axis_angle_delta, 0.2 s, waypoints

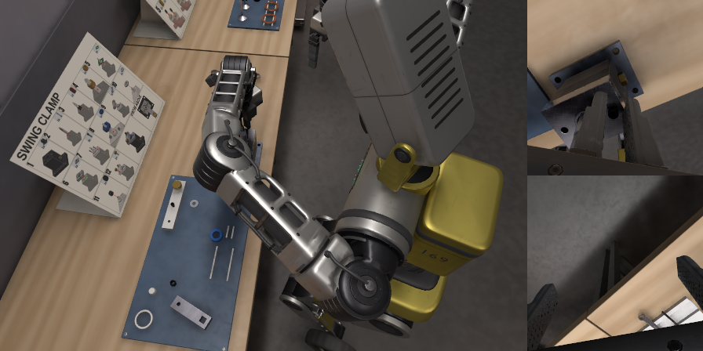R 309 -360 234, 0 0 -100, 25 97 0, 110. L 444 -124 109, 0 0 -100, -36 -93 0, 17. Base. Camera 108 393 898, 24 -44 -87, -90 -44 -2

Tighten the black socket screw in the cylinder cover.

left position: -0.2 -0.1 0.0; rotation: 0.00 0.00 -1.00 12.5; gripper: 0.0
base: 0.0 0.0 0.0
